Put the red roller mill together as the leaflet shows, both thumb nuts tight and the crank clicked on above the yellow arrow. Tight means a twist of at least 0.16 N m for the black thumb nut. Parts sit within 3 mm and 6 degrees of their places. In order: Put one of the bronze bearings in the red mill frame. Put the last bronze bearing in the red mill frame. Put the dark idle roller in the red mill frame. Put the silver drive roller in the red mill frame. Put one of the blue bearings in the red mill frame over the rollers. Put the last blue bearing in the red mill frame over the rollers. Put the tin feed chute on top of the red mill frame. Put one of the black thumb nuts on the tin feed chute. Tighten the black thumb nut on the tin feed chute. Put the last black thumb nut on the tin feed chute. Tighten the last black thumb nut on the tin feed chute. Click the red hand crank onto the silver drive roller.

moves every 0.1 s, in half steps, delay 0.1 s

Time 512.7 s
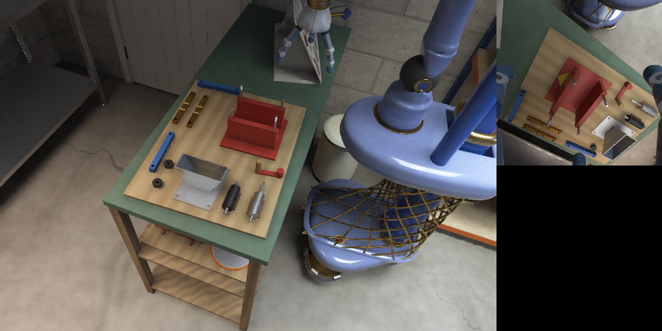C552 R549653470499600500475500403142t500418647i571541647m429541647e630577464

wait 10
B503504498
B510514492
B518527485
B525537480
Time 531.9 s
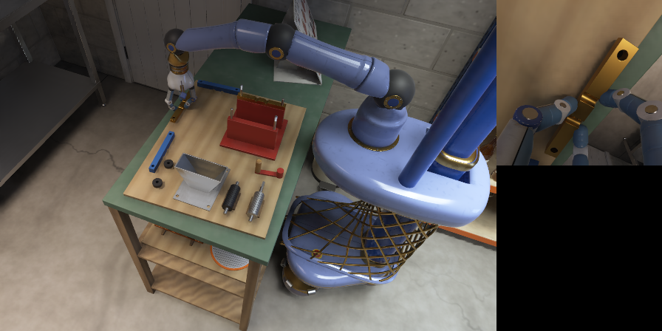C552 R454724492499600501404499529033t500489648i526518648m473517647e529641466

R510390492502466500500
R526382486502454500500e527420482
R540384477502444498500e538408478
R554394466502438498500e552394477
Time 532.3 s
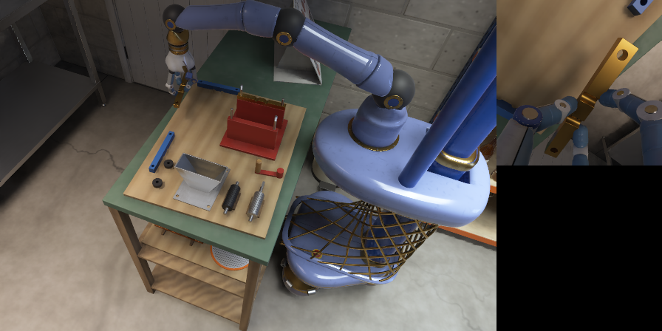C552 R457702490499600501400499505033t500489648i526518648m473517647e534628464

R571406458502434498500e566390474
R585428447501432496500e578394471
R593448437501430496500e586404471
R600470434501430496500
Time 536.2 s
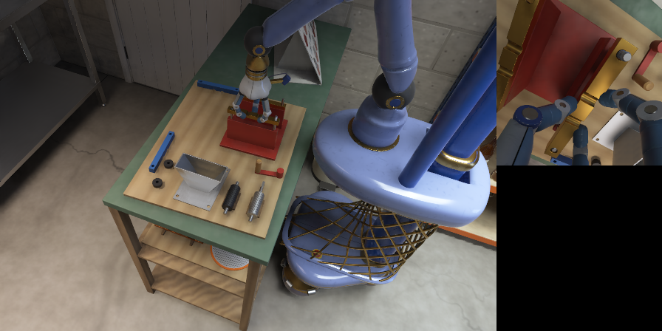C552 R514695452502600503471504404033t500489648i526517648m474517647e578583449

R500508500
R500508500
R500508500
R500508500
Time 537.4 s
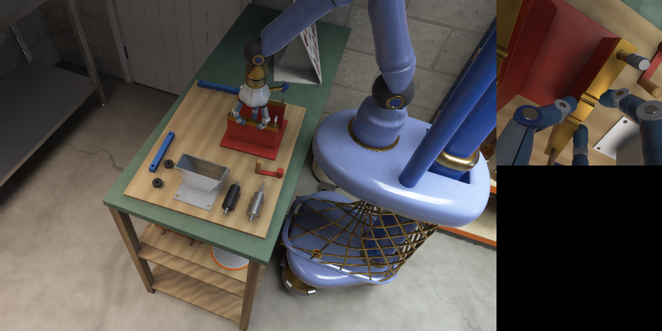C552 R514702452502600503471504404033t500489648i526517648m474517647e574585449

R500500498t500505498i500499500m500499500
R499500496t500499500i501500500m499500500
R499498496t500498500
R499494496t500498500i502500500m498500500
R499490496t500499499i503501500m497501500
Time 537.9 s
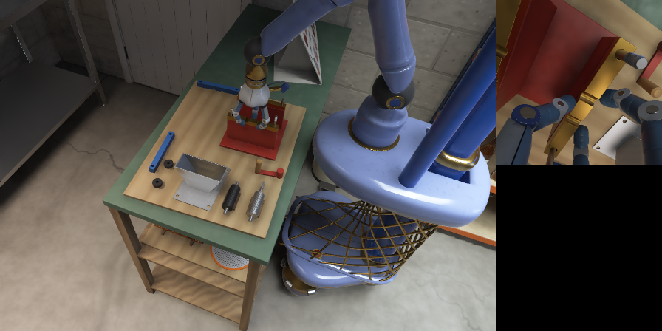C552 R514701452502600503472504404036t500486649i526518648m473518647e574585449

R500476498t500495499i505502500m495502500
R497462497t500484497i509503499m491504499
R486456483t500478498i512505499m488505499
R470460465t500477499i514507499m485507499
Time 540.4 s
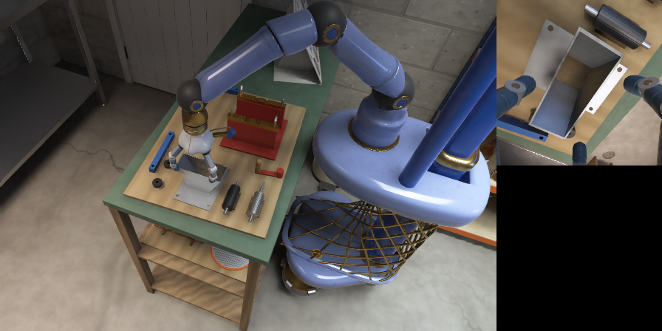C552 R476705406500600500466500406104t500440647i552530647m448531647e545608431

R500542500
R501524506
R504506511
R505498515
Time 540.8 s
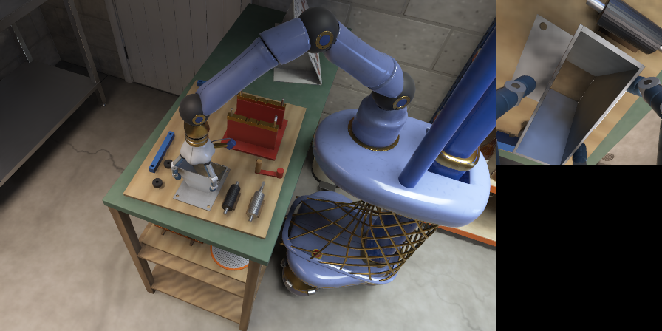C552 R476714407499600499467499406104t500440647i552530647m448531647e543611431

R505498515
R508500519
R509500521i500499500m500499500
R509500521i500498500
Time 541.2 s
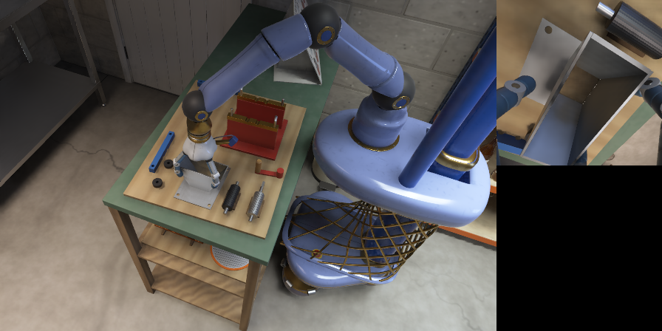C552 R477714410499600499467499406105t500440647i552531647m448531646e544609433

R507498521m500498500
R506498519
R505500513
R504500507m500498500
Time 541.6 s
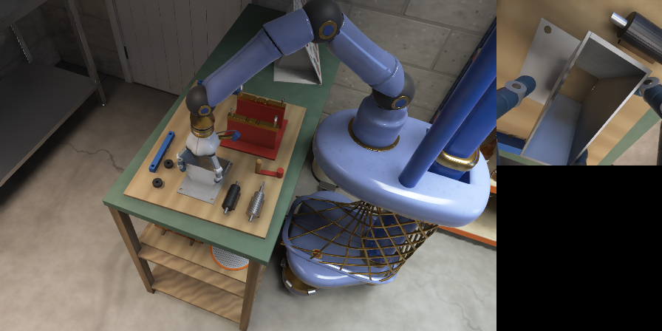C552 R479714414499600499467499406104t500440647i552530647m448531646e545607435

R503498505i499498499
R500496502
R497490497
R499476494i500499500m501500500
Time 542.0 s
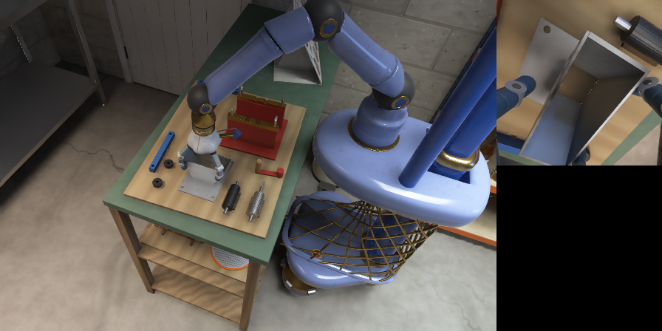C552 R479714415499600499467499406103t500440647i552529646m447529646e545607436

R499462494i500501500
R499452496i501501501
R500452498m500501500
R500468500
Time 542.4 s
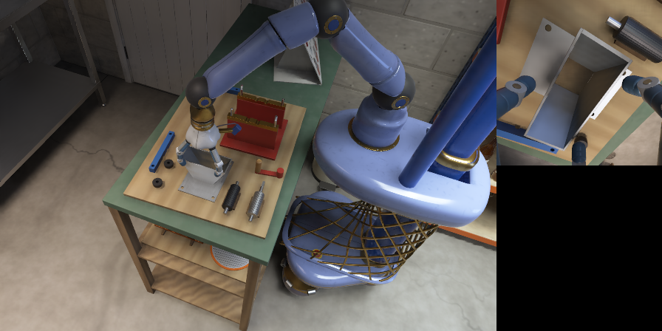C552 R479706414499600499467499406103t500440647i552529646m448529646e548604436

hold
hold
hold
R512482487500482500500t500503500i498499500m503498500
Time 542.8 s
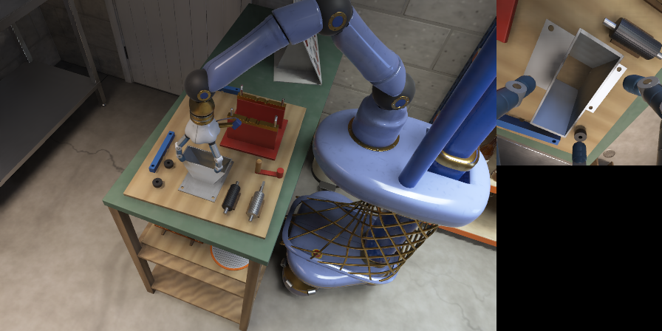C552 R479702414499600499467499406104t500440647i552530647m448530646e549603436

R526468476500462500500t500509500i493497500m508495500
R540472465502440500500t500512500i490495500m511494500
R545488462502424500500i490495500m511494500
R545498462500416500500t500506500i490494500m510494500
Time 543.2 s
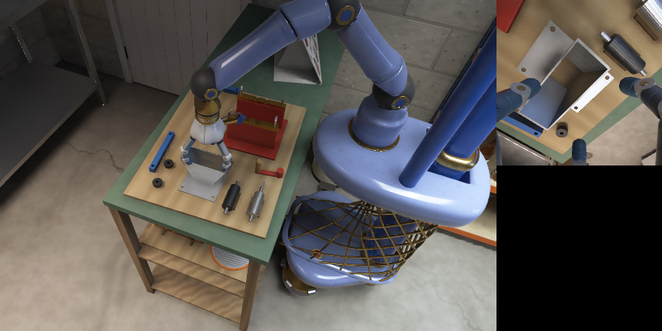C552 R484698410499600500493500400090t500448647i547527647m455526646e553599436

R541500463500414498500t500503500i491495500m504497500
R541504463502414498500t500504500i496497500m504497500
R540512465500416500500t500505500i497498500
R538524467500416500500t500505500i498499500
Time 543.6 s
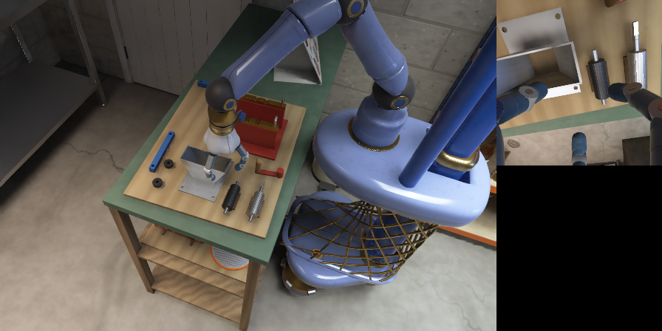C552 R493698401500600500555500416072t500454647i537521647m462521646e556596437

R535538470500418498500t500502500i496498500m503498500
R522552481500436498500t500509498i487493497m512493497
R512556491500458500500t500503500i497498500m503499500
R505540495500478500500t500500501i503501500m498502500
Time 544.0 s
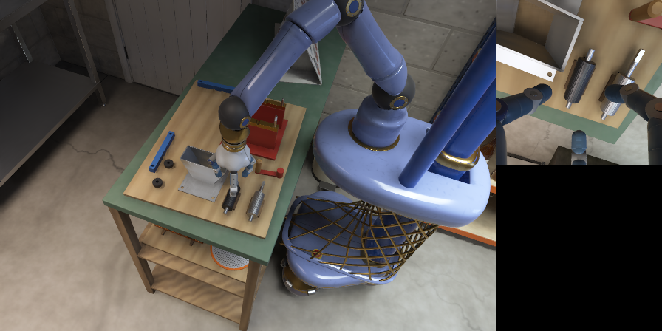C552 R500706395500600500592500460061t500460646i532519646m467519646e553598438

R502520498
Rt500498500
hold
hold
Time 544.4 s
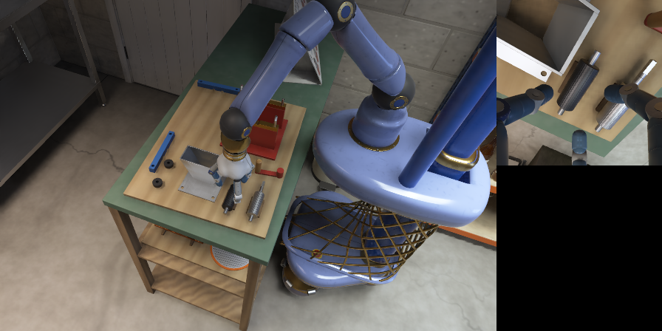C552 R501712394500600500595500470063t500460647i534519646m466520646e550601437

hold
R500528502498500500500e492508491
R500556502
R500560502
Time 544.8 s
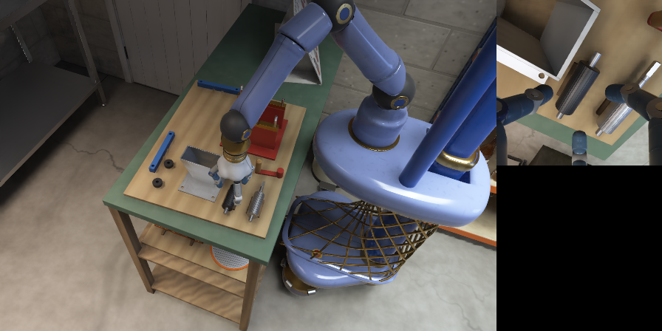C552 R501716395500600499595499469064t500460646i535520646m465520646e550602437

R500552502
R500534500
R500514498
R502504500
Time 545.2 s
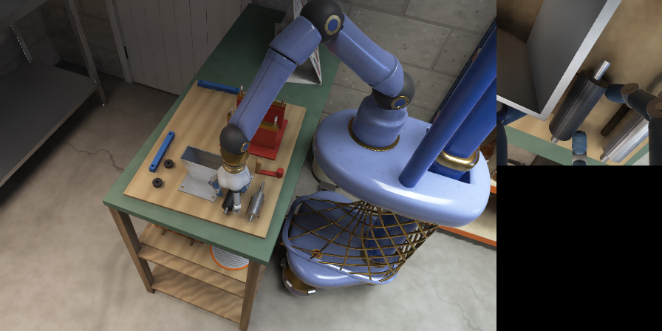C552 R501725395500600499595499469064t500460646i535520646m465520646e545607435

hold
hold
hold
Rt500512501i491495500m508495500
Rt500509503
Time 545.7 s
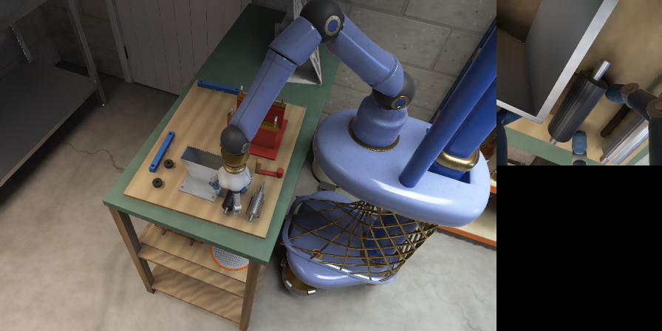C552 R501726395500600499595500469064t500460646i535520646m465520646e545607435

Rt500509503
Rt500511502i493497500m506496501
R498500500t500514499i490495499m507495501
Rt500516498i488494498m508494500
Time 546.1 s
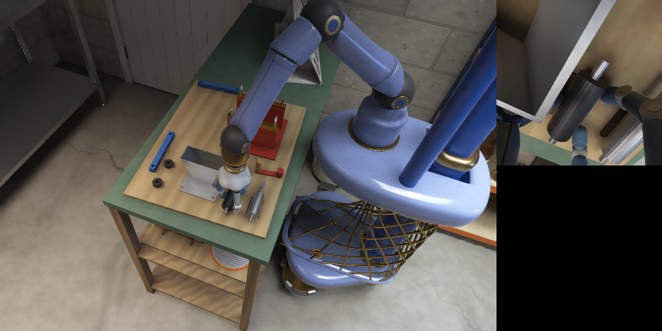C552 R501725395500600499595500469047t500472650i530517648m473517647e545607435

Rt500519496i486492496m509492499
Rt500519495i485490495m509489497
Ri486489495m509488495
Ri487487495m506487496
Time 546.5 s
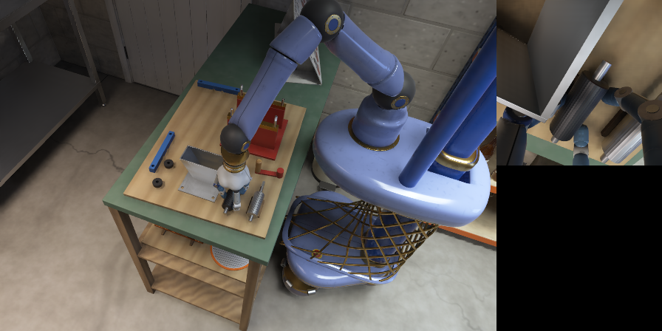C552 R501725395500600499595500469044t500476651i529519649m473518649e545607435

Ri488486495m503486496
hold
hold
R502498500
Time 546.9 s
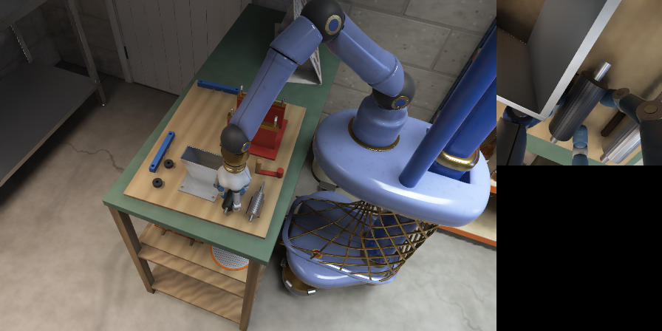C552 R501725395500600499595500470043t500475651i526518648m473517648e545607435

R502490500
R502466500
R502436500
R505404503
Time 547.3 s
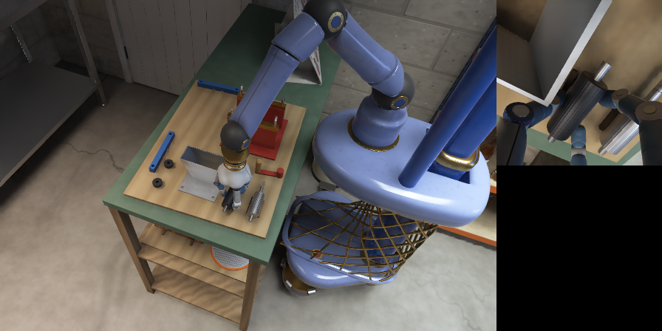C552 R501722395500600499595500469042t500474652i525517648m472515648e547605435

R510380510
R522370516
R538374525
R559392538
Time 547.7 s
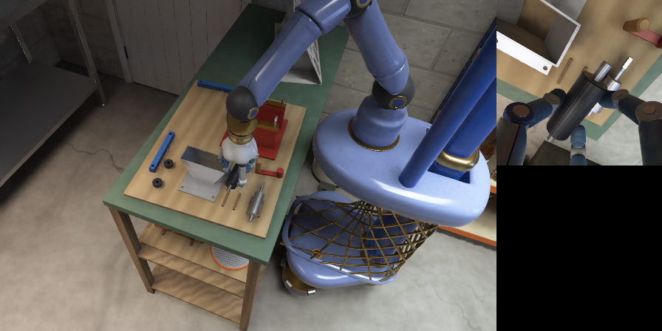C552 R505696397500600499595500469042t500474652i524517648m472515648e558594440

R581414554
R596448567502498498500
R599478579
R586492596
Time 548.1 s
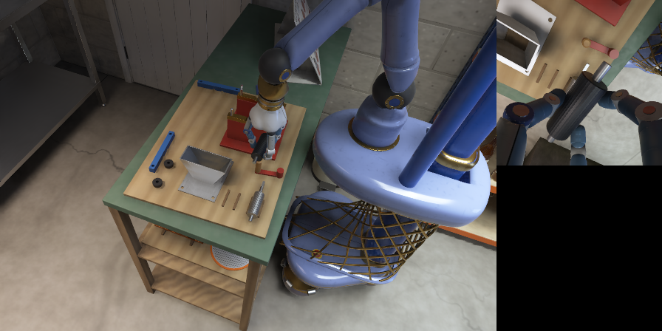C552 R523681409499600499595500470042t500474652i524517647m472515648e583581445

R563496611
R524496622
R486496626
R455498624
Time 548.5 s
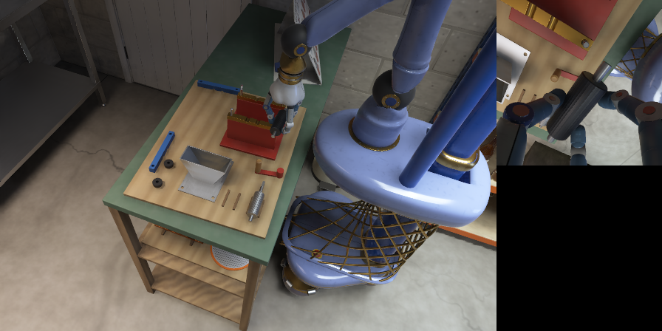C552 R532680433500600499595500470042t500474652i523518647m472515648e602577443

R439502617
R437516608
R442530594
R460540564
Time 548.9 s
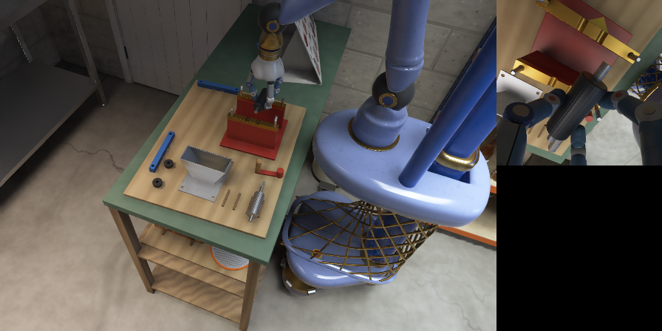C552 R520683457501600499595499470041t500474652i523517647m472515647e592579451

R478546533
R492536512
R497522503
R500512500
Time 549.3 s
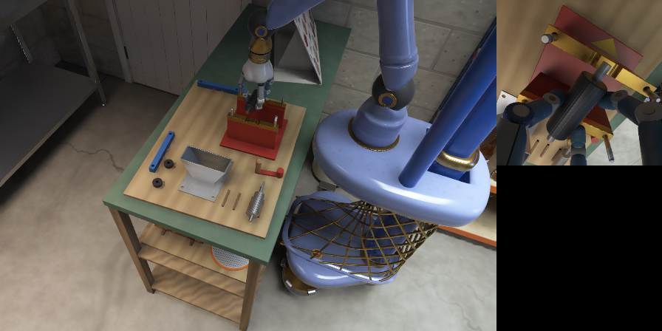C552 R516692464501600499595499470041t500474652i523517647m472515647e582582458

R500508500
hold
R500498500
hold
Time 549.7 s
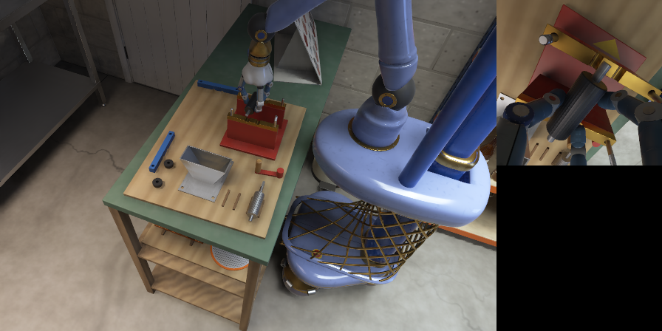C552 R516694464501600499595499470041t500474652i523517647m472515647e581583458

hold
R500500500498498502500
R500504502498494502500
R502506502498494500500
R502508502496494501500
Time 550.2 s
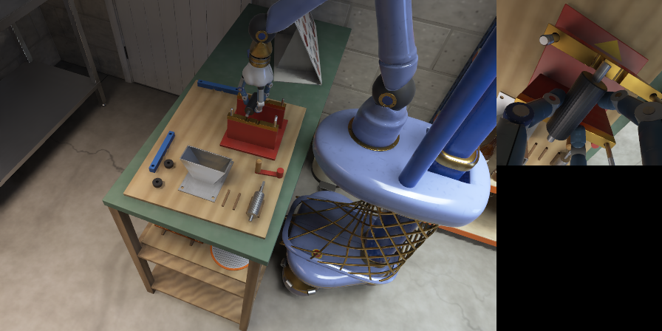C552 R516695464500600499596500473041t500474652i523517647m472515647e581583459

R500508502498494500500
R500506502
R500506500
R502506500
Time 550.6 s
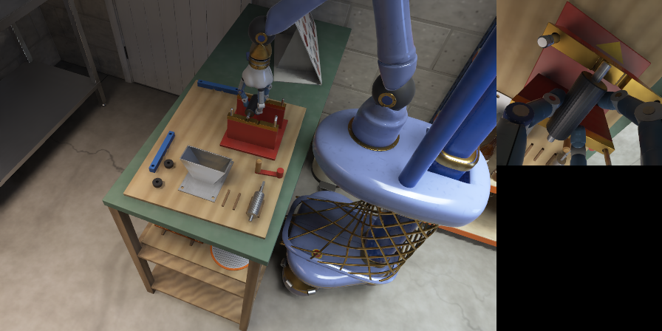C552 R516697464500600498597500476041t500474652i523517647m472515647e579583460

R500506500
R500506500
R500504500
R500504500
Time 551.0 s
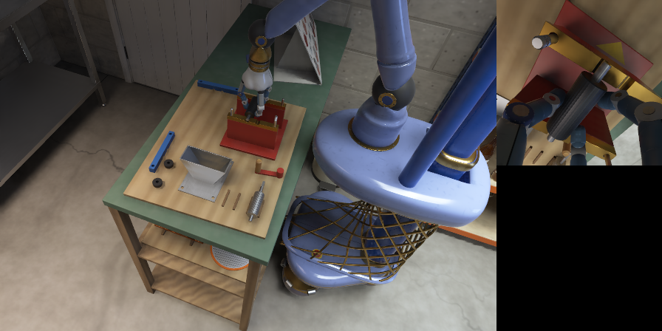C552 R516700464500600498597500476041t500474652i523517647m472515647e578584460

R500504500
hold
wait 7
Rt500510497i502499500m501500500
Rt500501500i499500500m501500500
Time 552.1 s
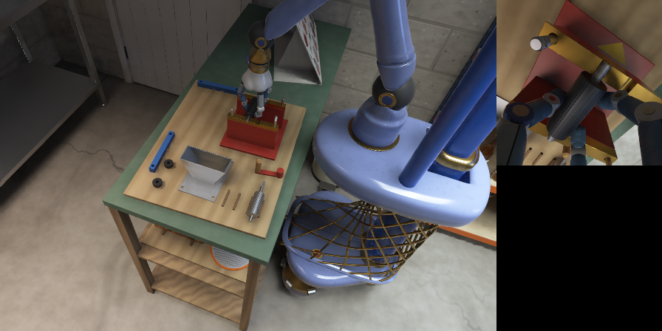C552 R516700464500600498597500476041t500474652i523517647m472515647e577584461

R500496500t500499500i501500500m499500500
Rt500498500i501500500m498499500
R500492500t500498499i502500500m497500500
R500488500t500498499i503501500m497501500
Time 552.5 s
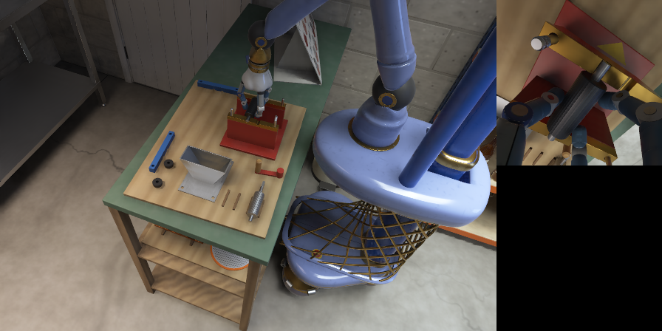C552 R516700464500600498597500476044t500472652i523519647m472516648e578584461

R502476500t500494496i508502499m493504499
R500464500t500489496i512504500m490506499
R500452500t500493496i509502499m493505499
R500444500t500498498i504500500m498502500
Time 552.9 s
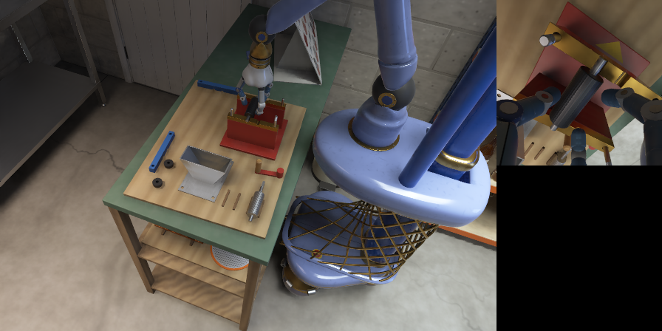C552 R516695464499600498597500476057t500466649i530520647m465519647e581583459

R502442502i499498500m502500500e532490495
R500450500i497497500m504498500e527492500
R500470502t500501500i496497500m504498500e515496501
Rm504497500
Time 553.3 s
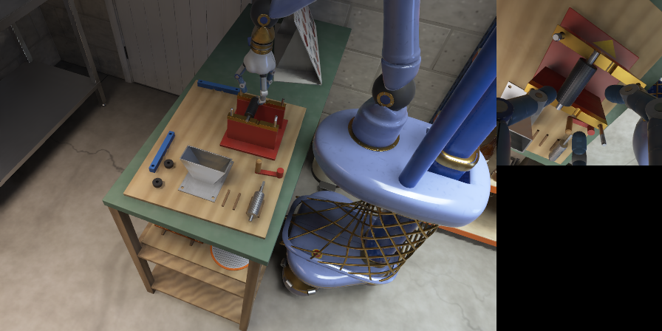C552 R516683464499600498597500475062t500464647i533520647m464521647e587581457

Rt500501500m504497500
Rm504498500
hold
B499505500
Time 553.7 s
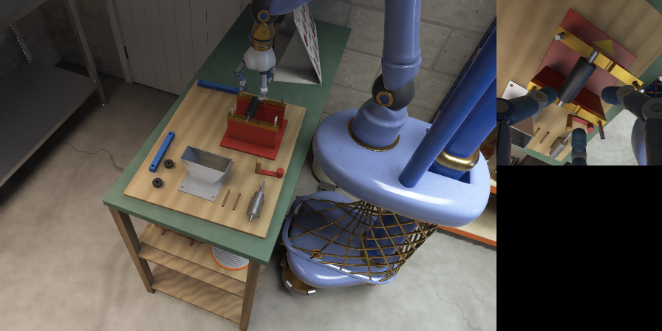C552 R516682464500600498597500476055t500465647i531518647m468518647e587581458

B498513500
B498521500
B497528500
B495535499
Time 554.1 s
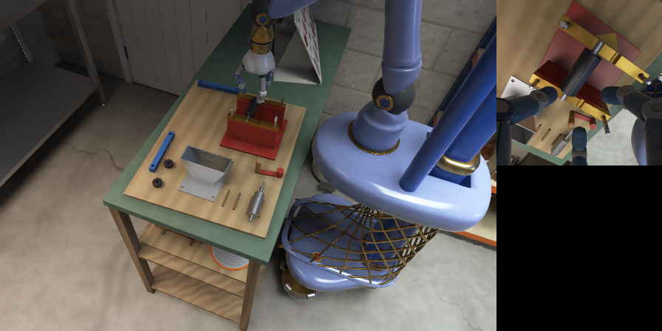C552 R515682459500600498597500476054t500465647i531518647m470518647e586581453

R500498498 B495540499
B495544499
B494545499
B494544500
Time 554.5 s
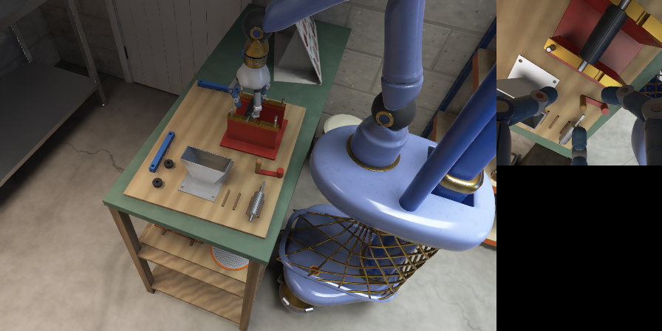C552 R511682443500600498597500475054t500465647i531518647m470518647e582581436

B495541500
B495536499
B496530499
B497523500
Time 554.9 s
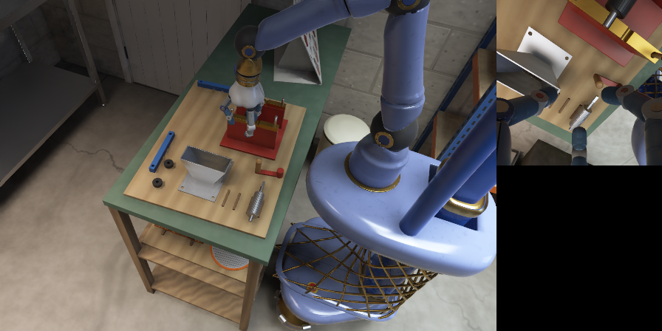C552 R507682426500600498597500475054t500465647i531518647m470518647e578581419

B498515500
hold
hold
hold
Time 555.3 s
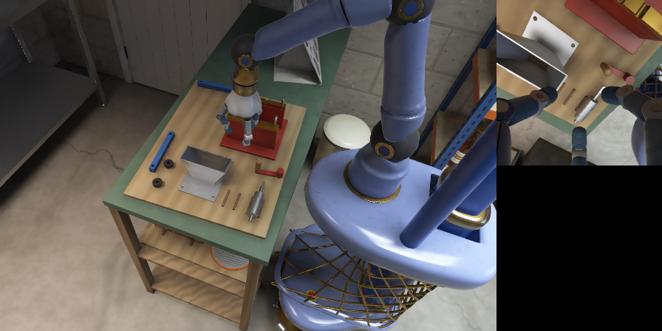C552 R505682419500600498597500475054t500465647i531518647m470518647e577581412

hold
hold
hold
R500484490500526500500t500497500i502501500m497501500
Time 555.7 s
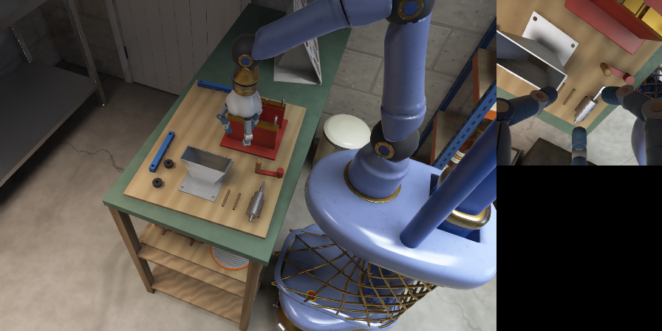C552 R505682419500600498597500475054t500465647i531518647m470518647e577581412

R501470477500554498500t500495500i504502500m495503500
R503480469498574498500
R503502467497586497500i503502500
R503514467497592497500
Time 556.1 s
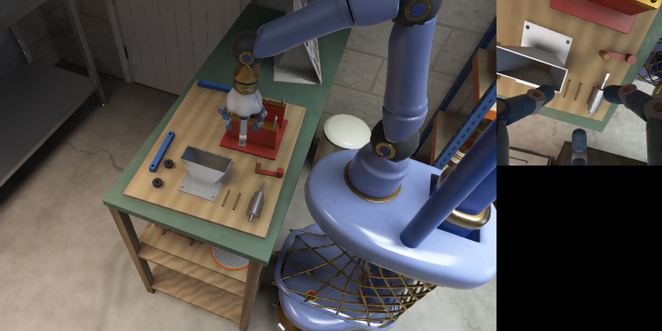C552 R506678415499600497583499444062t500461647i533519647m466520647e579580409

R505518466499592496500
R509520467499592496500
R510522469499592496500
R510526469499592496500
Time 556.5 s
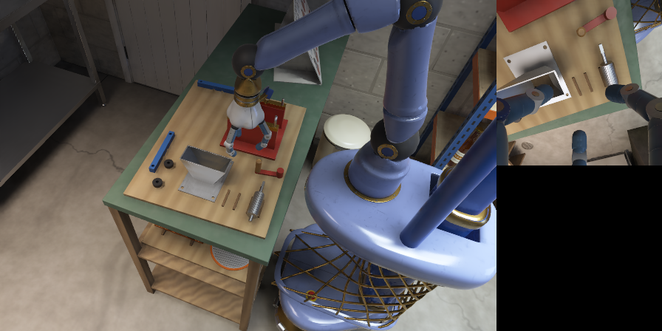C552 R506681409500600497536497407064t500460647i535520647m465520647e578580407

R510526469499592496500
R512528471502592498500
R513530473502592498500
R515532472502592498500
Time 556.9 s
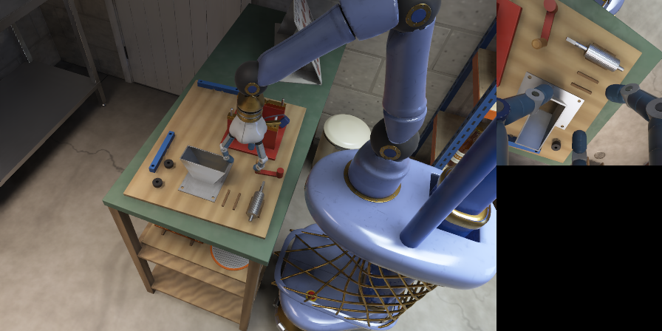C552 R509688401500600497459497409064t500460647i535520647m465520647e576580406

R515534474502592498500
R515536474502592498500
R517538476502592500500
R518542478502592500500
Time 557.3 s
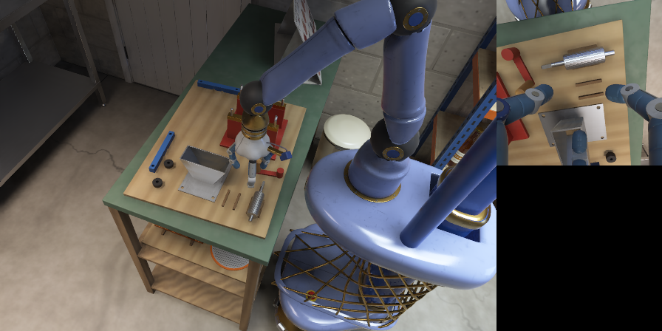C552 R512696396500600499410500456064t500460647i535520647m465520647e574581404

R518548480502590500500
R513554485500574500500
R508554490500552502500
R505538495500528502500
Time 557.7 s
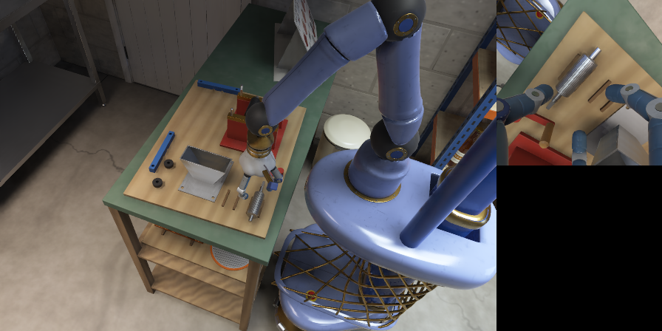C552 R516706391500600500402500518064t500460647i535520647m465520647e568582401

R502520498
hold
hold
hold
